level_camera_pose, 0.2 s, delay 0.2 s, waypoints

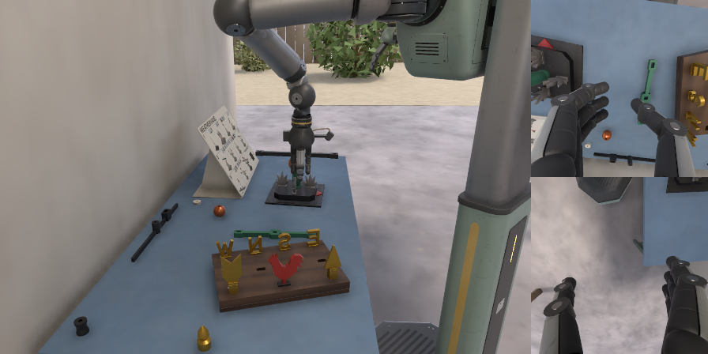R 488 175 1610, 0 100 0, -99 0 16, 126, tips 0 -75 145, 23 74 147, 0 74 147, -23 74 147. L 97 434 1148, -1 100 3, -9 3 -100, 32, tips 0 26 145, 23 -24 147, 0 -23 147, -23 -24 146. Base. Camera 609, -1 36 93, 100 2 0
R622544653500600500401500516126t500500500i500500500m500500500r500500500 L524608537499600503491503400032t500500500i500500500m500500500r500500500 B500500500

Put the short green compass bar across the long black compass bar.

L521614529498600504489503401032
